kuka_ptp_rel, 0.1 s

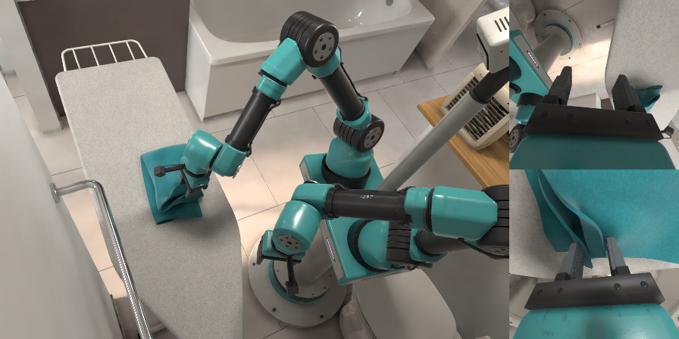R joints -19 38 112 -38 34 37, 609 -94 930, 14 3 -99, 23 -97 0, 40. L joints -21 11 128 -25 51 111, 444 198 1055, 0 0 -100, 96 -29 0, 66. Camera 737 456 1939, -28 -48 -83, -96 22 19

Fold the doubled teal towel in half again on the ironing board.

R: PTP_REL {A1 -0.01, A2 -0.19, A3 0.33, A4 -0.13, A5 -0.11, A6 0.17}
